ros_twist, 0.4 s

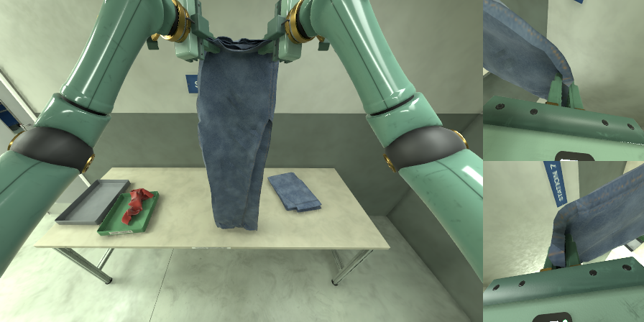R 641 -59 1799, 83 47 -31, -35 0 -94, 8. L 640 75 1801, 83 -47 -31, 35 0 94, 8. Base. Head 0 37. Camera 98 0 1817, 80 0 -60, 0 -100 0

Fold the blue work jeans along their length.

right_twist: {linear: {x: -0.089, y: 0.000, z: 0.109}, angular: {x: 0.00, y: -0.12, z: 0.00}}
right_gripper: {position: 0.005}
left_twist: {linear: {x: -0.086, y: 0.003, z: 0.112}, angular: {x: 0.00, y: -0.13, z: 0.00}}
left_gripper: {position: 0.007}
cmd_vel: {linear: {x: 0.000, y: 0.000}, angular: {z: 0.000}}
head: {pan: 0.00, tilt: 0.00}
